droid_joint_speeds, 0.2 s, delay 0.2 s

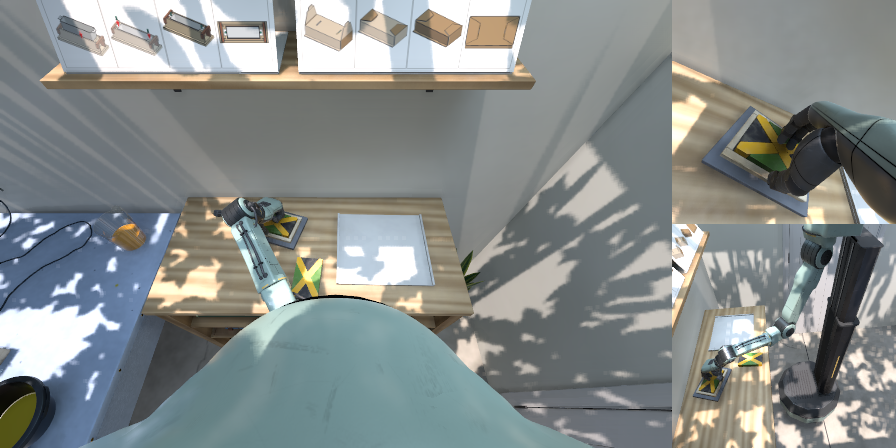R joints -30 22 79 -28 -77 51, 656 244 70, 0 1 -100, 94 -34 0, 50, tips 19 22 149, 31 91 150, 8 91 150, -13 49 79. Torso joints 772. Base. Head 0 56. Camera 101 0 891, 56 0 -83, 0 -100 0

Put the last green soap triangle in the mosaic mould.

[0.20, -0.30, 0.59, 0.16, -0.11, -0.43, 0.32, 0.000, -0.012, 0.000, 0.000, 0.012, 0.000, 0.000, 0.013, 0.000, 0.000, 0.000, 0.000, 0.000, 0.000, 0.000, 0.00, 0.00, 0.00]
